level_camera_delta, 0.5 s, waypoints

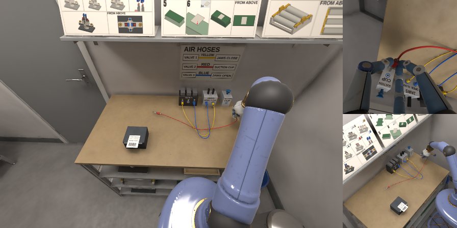R 404 609 563, 2 93 36, -99 -3 13, 7, tips 0 -23 146, 5 1 147, -6 1 147. Base. Camera 695, 0 73 68, 100 0 0

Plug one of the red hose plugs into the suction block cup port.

R500535576501499500508t500514494i478489484m521490485 B500500500
